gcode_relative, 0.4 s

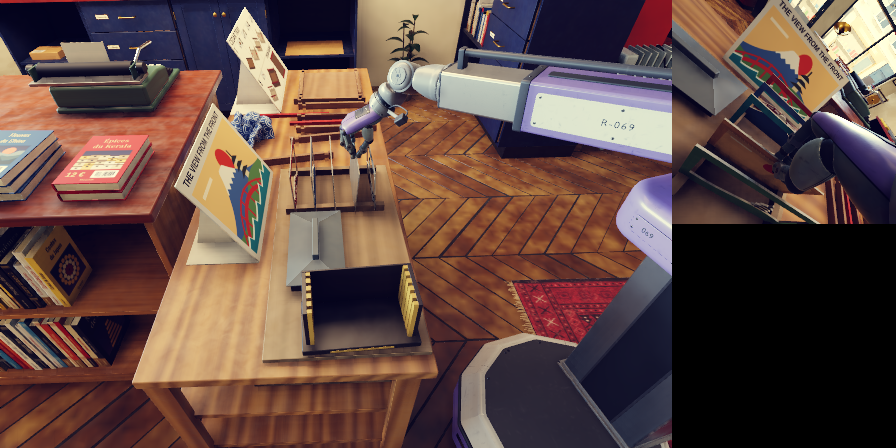R 509 -554 131, -3 -10 -99, 96 -28 0, 0, tips 15 39 121, 21 53 120, 4 54 123, -13 54 120, -28 52 107. Base. Camera 781 266 680, -19 -71 -68, -96 27 -1

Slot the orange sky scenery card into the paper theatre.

G91 G1 X1.0 Y0.0 Z9.9
M100 (thumb) -0.1 -3.8 1.7
M100 (index) 0.1 1.0 1.1
